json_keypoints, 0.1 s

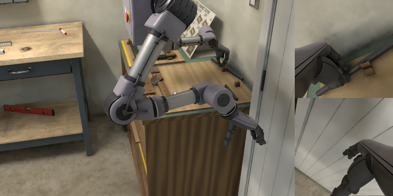R 257 -318 93, -1 -10 -100, 100 5 -2, 96, tips 15 -12 123, 26 105 124, 5 106 125, -16 106 122, -40 102 103. L 483 445 29, -1 0 -100, -98 -22 1, 6, tips 15 -35 124, 21 -56 126, 5 -56 125, -11 -40 60, -27 -38 55. Base. Camera -215 -1199 843, 13 85 -51, 98 -18 -4
{"right": {"points": [258.1, -306.3, 212.5, 198.9, -320.7, 94.0, 314.8, -315.2, 92.2], "thumb": [15.0, -12.0, 123.1], "index": [25.9, 105.4, 124.4], "middle": [5.0, 106.2, 125.3], "ring": [-16.1, 106.2, 121.7], "little": [-39.7, 102.0, 103.2]}, "left": {"points": [483.5, 445.0, 148.7, 469.8, 441.9, 28.7, 495.6, 447.8, 28.6], "thumb": [15.0, -34.9, 124.2], "index": [21.2, -56.3, 126.0], "middle": [5.0, -56.4, 124.9], "ring": [-11.5, -40.3, 60.0], "little": [-27.1, -37.5, 54.7]}, "base": [0.0, 0.0, 0.000]}

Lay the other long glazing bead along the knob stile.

{"right": {"points": [258.0, -306.1, 212.5, 198.8, -320.5, 94.0, 314.7, -315.0, 92.2]}, "left": {"points": [476.8, 447.7, 178.6, 468.4, 446.3, 58.5, 487.9, 450.9, 58.8], "thumb": [17.1, -55.6, 116.2], "index": [20.2, -42.4, 120.7], "middle": [5.0, -46.9, 120.1], "ring": [-11.5, -41.3, 57.0], "little": [-27.1, -38.6, 52.7]}, "base": [-0.1, 0.1, 0.000]}
